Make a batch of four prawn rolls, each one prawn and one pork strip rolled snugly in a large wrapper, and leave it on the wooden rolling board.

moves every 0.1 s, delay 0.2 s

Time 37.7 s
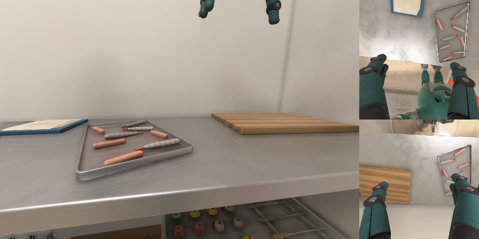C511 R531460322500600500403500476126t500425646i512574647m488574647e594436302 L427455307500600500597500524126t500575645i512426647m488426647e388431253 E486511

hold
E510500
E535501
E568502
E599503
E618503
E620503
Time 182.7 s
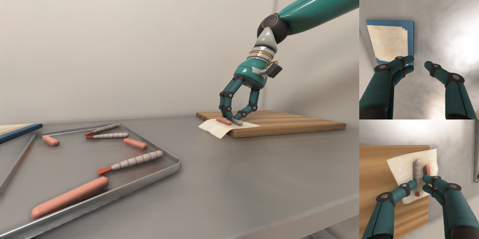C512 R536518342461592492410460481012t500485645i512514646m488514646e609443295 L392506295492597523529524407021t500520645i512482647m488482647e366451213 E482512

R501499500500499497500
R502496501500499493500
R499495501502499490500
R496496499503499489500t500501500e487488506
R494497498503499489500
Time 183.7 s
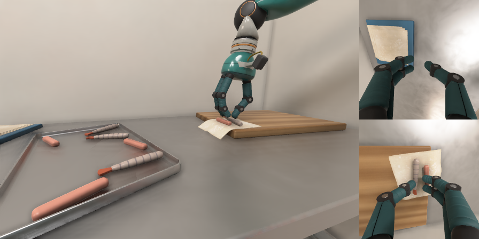C512 R533516341490599497404490476013t500484646i512514646m488514646e597436301 L392506295492597523529524407021t500520645i512482647m488482647e366451213 E482512

R496498499502499494500
hold
hold
Rt500496500i500504500m500504500
Rt500487500i500513500m500513500
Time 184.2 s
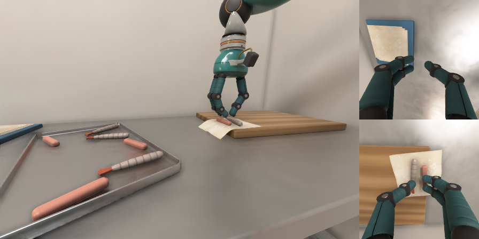C512 R532515341500600500404500473013t500484646i512514646m488514646e592434303 L392506295492597523529524407021t500520645i512482647m488482647e366451213 E482512

Rt500484500i500516500m500516500
hold
hold
hold
hold
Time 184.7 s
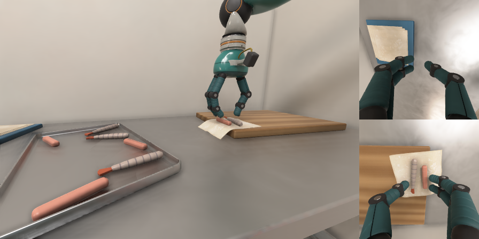C512 R532515341500600500404500473044t500469646i512530646m488530646e592434303 L392506295492597523529524407021t500520645i512482647m488482647e366451213 E482512

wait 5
R500503499
R500505499e497498500
R500506499
R500506499
R500506499
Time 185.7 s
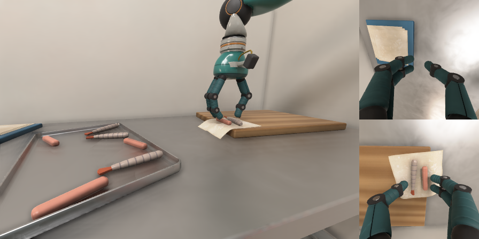C512 R532516341500600500404500473046t500468646i512531646m488531646e592433303 L392506295492597523529524407021t500520645i512482647m488482647e366451213 E482512

R500506499
hold
R500502500
hold
hold
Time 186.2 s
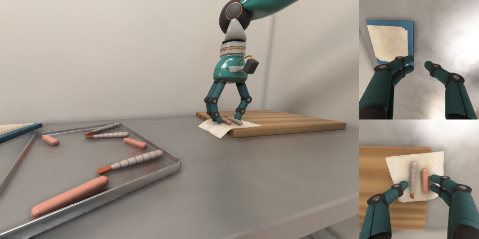C512 R532519340500600500404500473046t500468646i512531646m488531646e592434304 L392506295492597523529524407021t500520645i512482647m488482647e366451213 E482512

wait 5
R500500500500500499500t500504499i500497500m500497500
R501499500t500505500i500495500m500495500
R502499500500500498500t500505500
R502499500t500505500i500495500m500495500
R502500500t500505500i500495500m500496500
R503501501t500505500i500495500m500496500
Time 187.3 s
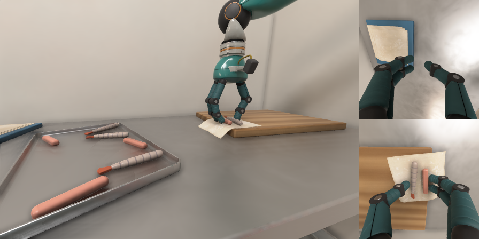C512 R533518340502600500404502473036t500473645i512526646m488526646e591434304 L392506295492597523529524407021t500520645i512482647m488482647e366451213 E482512

R504501501t500505500i500495500m500496500
R504500501t500505500i500495500m500496500
R504500501t500505500i500495500m500496500
R503500501t500505500i500495500m500496500
R502500501t500505500i500498500m500496500
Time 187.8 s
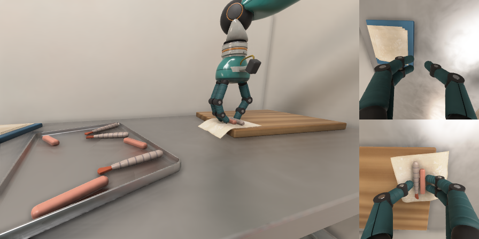C512 R534518341502600500404502473022t500481645i512519647m488521646e592434303 L392506295492597523529524407021t500520645i512482647m488482647e366451213 E482512

Rt500499500i500501500m500495500
Rt500503499i500497499m500498500
Rt500504498i500496499m500498499
hold
hold
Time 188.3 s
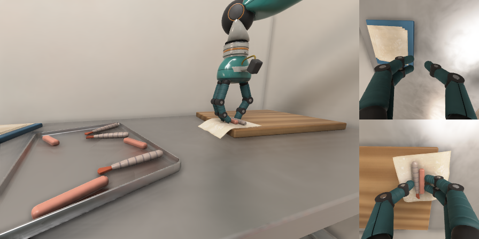C512 R535518341502600500404502474019t500482646i512519647m488518647e593434303 L392506295492597523529524407021t500520645i512482647m488482647e366451213 E482512

Rt500504499
hold
hold
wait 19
R500501500500500503500
R500503500499500506500
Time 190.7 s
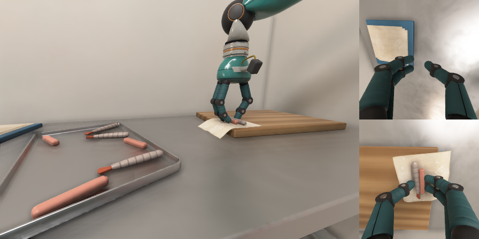C512 R535518341502600500404502473019t500482646i512518647m488519646e593434303 L392506295492597523529524407021t500520645i512482647m488482647e366451213 E482512

R501502500
hold
hold
R502502500499501500500
R503502501
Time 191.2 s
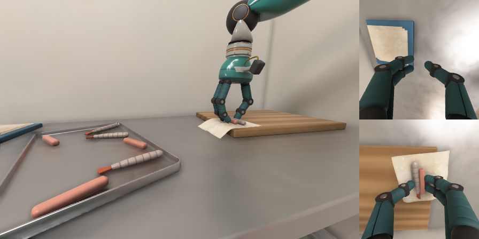C512 R535519341497600499404497473019t500483645i512519647m488519646e595435302 L392506295492597523529524407021t500520645i512482647m488482647e366451213 E482512

R504502501500501500500
R504502501500502500500i500496499
R505502501
R505501501500501500500
R505502501500502500500
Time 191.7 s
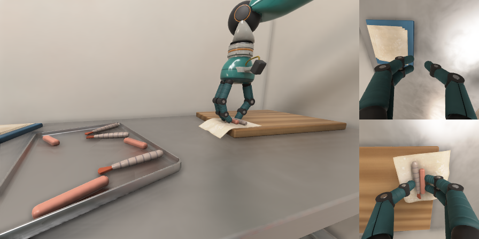C512 R536519342496600499403496476018t500484645i512519647m488519647e596436302 L392506295492597523529524407021t500520645i512482647m488482647e366451213 E482512

R504502501
R503502500
hold
hold
hold
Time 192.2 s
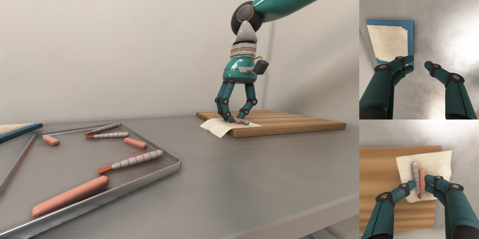C512 R538519342496600499403496478018t500484645i512519647m488520647e597436301 L392506295492597523529524407021t500520645i512482647m488482647e366451213 E482512

hold
hold
hold
hold
hold
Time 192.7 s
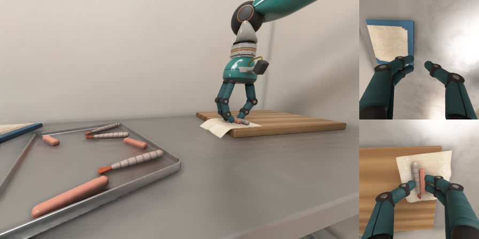C512 R538519342496600499403496478018t500484645i512519647m488520647e597436301 L392506295492597523529524407021t500520645i512482647m488482647e366451213 E482512

hold
hold
hold
hold
hold
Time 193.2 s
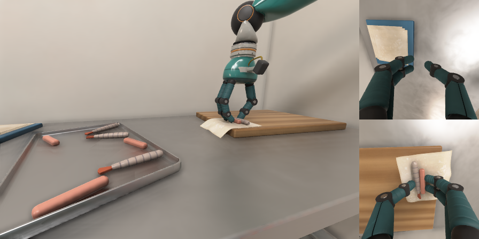C512 R538519342496600499403496478018t500484645i512519647m488520647e597436301 L392506295492597523529524407021t500520645i512482647m488482647e366451213 E482512

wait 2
R501501500
R501499500
R500498500
R499498500
R496498499
R493499498500499499500
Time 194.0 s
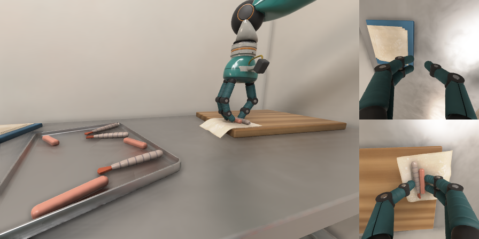C512 R538518342496600499403496478018t500483645i512518647m488519646e597436301 L392506295492597523529524407021t500520645i512482647m488482647e366451213 E482512

R492500498
R492500498
R492500498500499500500e493495502
R493501498
R493500498501499499500
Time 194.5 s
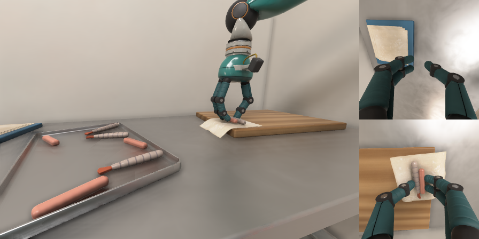C512 R534518341497600498403497477018t500483646i512518647m488519646e595435302 L392506295492597523529524407021t500520645i512482647m488482647e366451213 E482512

R494501497
R496502498
R499504499
hold
hold
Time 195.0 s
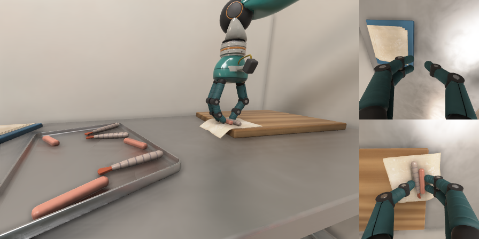C512 R531519340498600499403498475018t500483645i512518647m488519646e592434303 L392506295492597523529524407021t500520645i512482647m488482647e366451213 E482512

hold
Rt500502500i500498500m500499500
Rt500501500i500499500m500499500
Rt500499500i500501500m500501500
Rt500497500i500503500m500503500
Rt500496500i500504500m500504500
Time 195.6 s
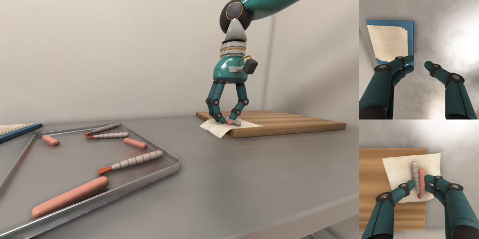C512 R531519340498600499403498475019t500483646i512519647m488520647e592434303 L392506295492597523529524407021t500520645i512482647m488482647e366451213 E482512

hold
Rt500496500m500501500
Rm500499500
Rt500496501
hold
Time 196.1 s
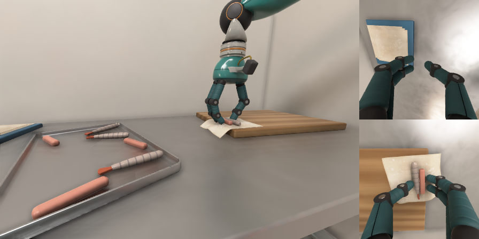C512 R531519340498600499403498475025t500480645i512523647m488523647e592434303 L392506295492597523529524407021t500520645i512482647m488482647e366451213 E482512

Rt500496501
hold
hold
hold
R501495501
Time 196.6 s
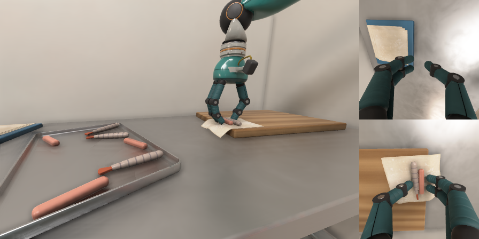C512 R531519340498600499403498475027t500478645i512523647m488522647e592434304 L392506295492597523529524407021t500520645i512482647m488482647e366451213 E482512

R501489501
R500491500
Rt500501500i500499500
hold
Ri500499499
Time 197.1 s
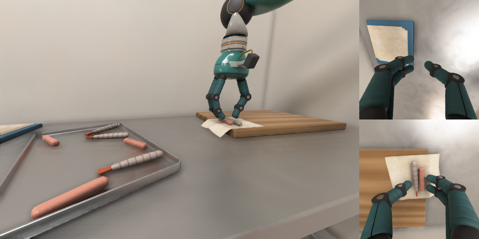C512 R532516340498600499403498475029t500476646i512523647m488522647e593434303 L392506295492597523529524407021t500520645i512482647m488482647e366451213 E482512

Rt500496500i500504499m500504500
R498499501500501500500t500488500i500512500m500512500
R497499501499502501500t500480500i500520500m500520500
R496500501499502501500t500475500i500525500m500526500
R496500501500502501500t500477500i500524500m500524500
R498501500
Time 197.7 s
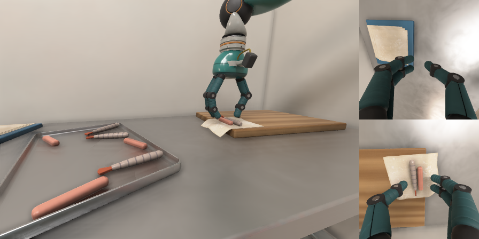C512 R530516340497600499403497477063t500459646i512539647m488539647e592434303 L392506295492597523529524407021t500520645i512482647m488482647e366451213 E482512

R500503499t500492499
hold
hold
R500502500
R500505500
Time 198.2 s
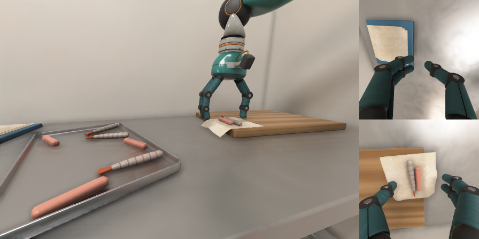C512 R530516340497600499402497479094t500444645i512555647m488555647e592434303 L392506295492597523529524407021t500520645i512482647m488482647e366451213 E482512

R500506500
R500504499
R500502499
hold
hold
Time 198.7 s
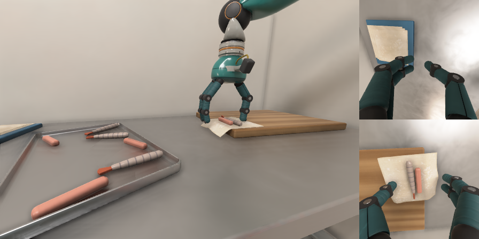C512 R530519340497600499402497478094t500444645i512555647m488555647e592435304 L392506295492597523529524407021t500520645i512482647m488482647e366451213 E482512

hold
R499501501
hold
R499501500
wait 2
R501501500t500500501
R502500501
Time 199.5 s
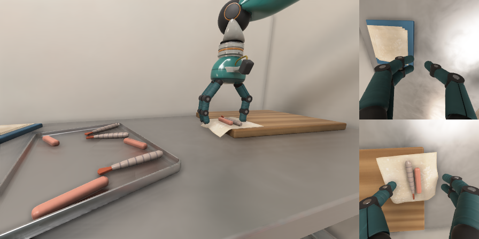C512 R530519340497600499402497479095t500443645i512555647m488555647e591435304 L392506295492597523529524407021t500520645i512482647m488482647e366451213 E482512

R504500501
R504501501
R504501501
R503501501
R502501501
hold
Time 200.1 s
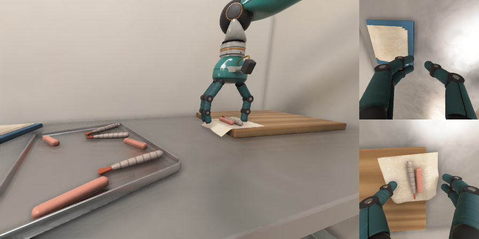C512 R531519340497600499402497478094t500444646i512555647m488555647e592435304 L392506295492597523529524407021t500520645i512482647m488482647e366451213 E482512

hold
Rt500499500
Rt500499499
R501501501t500498499
R503501501
R503501501
R502501500
R503501501
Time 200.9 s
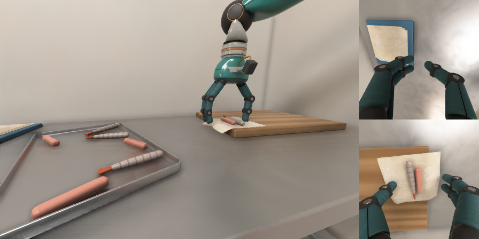C512 R532519341497600499402497479095t500443645i512555647m488555647e593435303 L392506295492597523529524407021t500520645i512482647m488482647e366451213 E482512

R503501501
R503501501
R504501500
R504501500
R503500500
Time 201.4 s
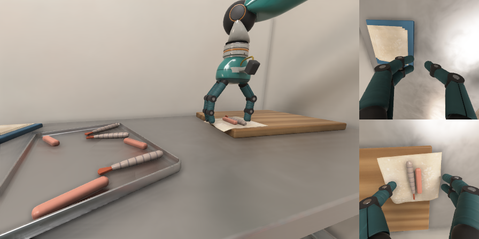C512 R534519341497600499402497479095t500443645i512555647m488555647e594436303 L392506295492597523529524407021t500520645i512482647m488482647e366451213 E482512

R503500501e501498498
R503500501
hold
R501500500t500500501
hold
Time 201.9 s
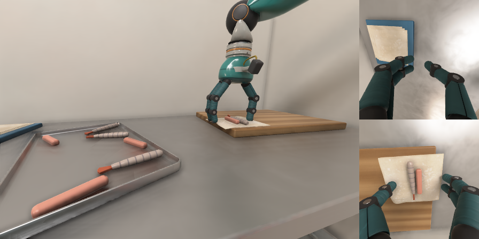C512 R535518341497600499402497478095t500443645i512555647m488555647e595435302 L392506295492597523529524407021t500520645i512482647m488482647e366451213 E482512

hold
R500492500
R500485499
R500488499
hold
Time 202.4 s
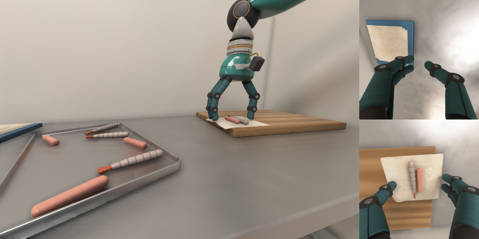C512 R535515341497600499402497478095t500443646i512555647m488555647e596434301 L392506295492597523529524407021t500520645i512482647m488482647e366451213 E482512

hold
hold
R498499500500500497500t500508500i500493500m500493500
R496498500501500494500t500512500i500489500m500489500
R494498500503500490500i500489500m500489500e484497508
R493498499503500487500t500507500i500489500m500489500
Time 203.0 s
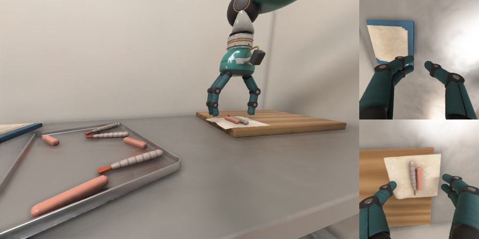C512 R535514341500600499402500478089t500446646i512552647m488552647e593433302 L392506295492597523529524407021t500520645i512482647m488482647e366451213 E482512

R491498498503500486500t500504500i500489500m500489500
R490498499503500486500t500504500i500489500m500488500
R489500498503500486500t500506500i500488500m500488500
R487501497503500486500t500508500i500488500m500488500
R486502496503500486500t500511500i500487500m500487500
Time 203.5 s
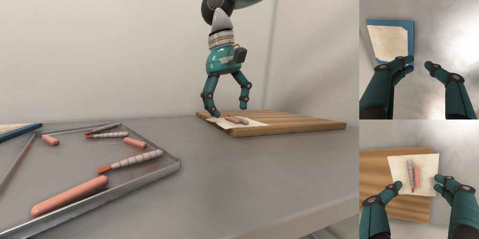C512 R531513341524597505405525479061t500457646i512536647m488535647e578430308 L392506295492597523529524407021t500520645i512482647m488482647e366451213 E482512

R486503497503500486500t500512499i500487499m500487499
R487504497504500486500t500513499i500488499m500488499
R488505498504500486500t500513500i500494500m500494500
R490507498503500486500t500512500i500495500m500495500e459504502
R491509497503500486500t500502500m500498500
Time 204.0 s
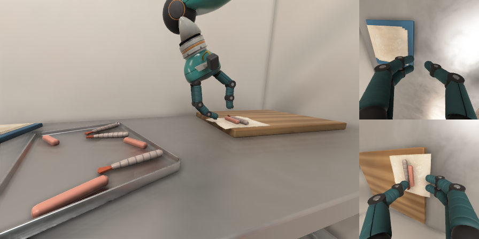C512 R525514339547588510414548481031t500471646i512520647m488519647e560429311 L392506295492597523529524407021t500520645i512482647m488482647e366451213 E482512

R493510497503499487500t500510496i500489497m500490497
R495511498502500488500t500503499i500499499m500499499
R497510499502500491500t500511497i500494498m500494498
R498508500502500495500t500499502i500504502m500504502
R499504500501500498500t500501500i500499500m500499500
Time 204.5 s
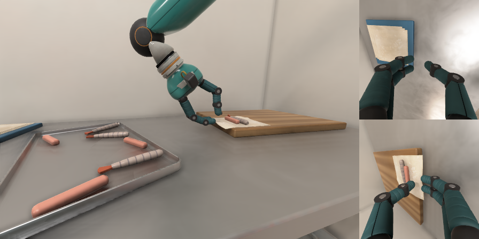C512 R521518338568572514430569484009t500484644i512511645m488511645e541434312 L392506295492597523529524407021t500520645i512482647m488482647e366451213 E482512

R500501500t500497502i500504501m500504501
hold
hold
R501501500m500501501
R501503500499500501500
R502504501499500503500
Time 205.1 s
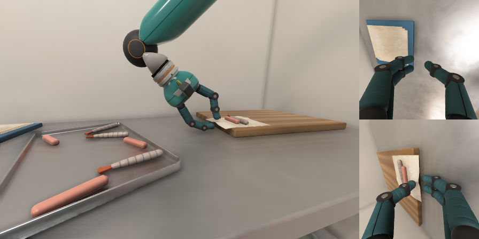C512 R521520338571569515433573485013t500485645i512514646m488514646e537436312 L392506295492597523529524407021t500520645i512482647m488482647e366451213 E482512

R502503501499500504500
R503502501499500503500
R503502501500500502500
R504502501500500502500
R505501501
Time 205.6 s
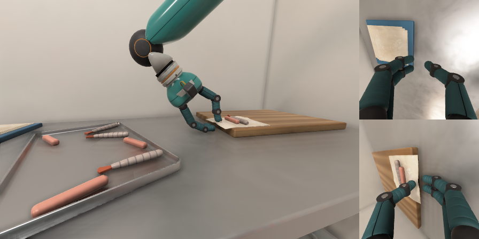C512 R522522339568572514429569484012t500485645i512514646m488514647e540436313 L392506295492597523529524407021t500520645i512482647m488482647e366451213 E482512

R504501501i500501501m500501500
R503501501
hold
hold
hold
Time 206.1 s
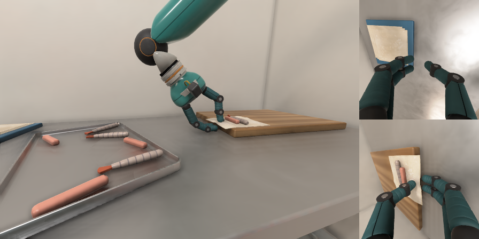C512 R523522339566573514428568484012t500485645i512514647m488514647e543436313 L392506295492597523529524407021t500520645i512482647m488482647e366451213 E482512

R502501500
R503500501
R504500501m500502500
R504499501
R504499501
R503498501
R501497500m500499500
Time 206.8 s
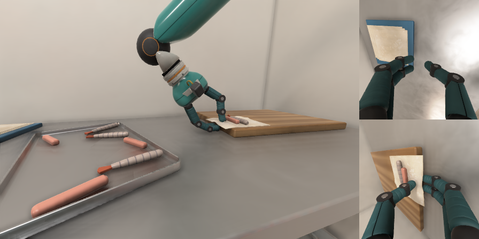C512 R525521339567573514428568484013t500484645i512515647m488515647e544435313 L392506295492597523529524407021t500520645i512482647m488482647e366451213 E482512

R500496500
R500495500
R501495500
R501496500
R501496500
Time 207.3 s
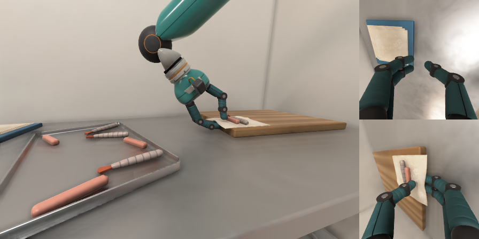C512 R525520339567573514429568484013t500484645i512515647m488515647e545434313 L392506295492597523529524407021t500520645i512482647m488482647e366451213 E482512

R502496501
R502496501
R502497501e500495498
R502497501i500499499
R502497501i500498499
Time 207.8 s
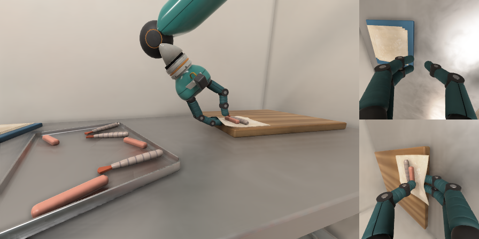C512 R526517339566573514428568484014t500484645i512516647m488515647e546432312 L392506295492597523529524407021t500520645i512482647m488482647e366450213 E482512

R503497501
R502496501
R502497500
R502497500
R503497500
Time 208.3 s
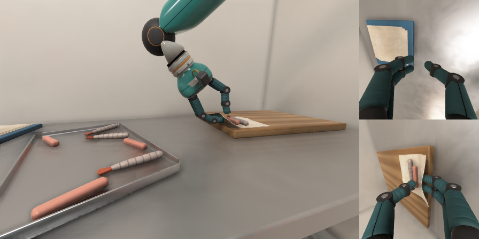C512 R527516340567573514428568484013t500484645i512515647m488515647e547432312 L392506295492597523529524407021t500520645i512482647m488482647e366451213 E482512

R503499501
R502500501
R501500500
hold
hold
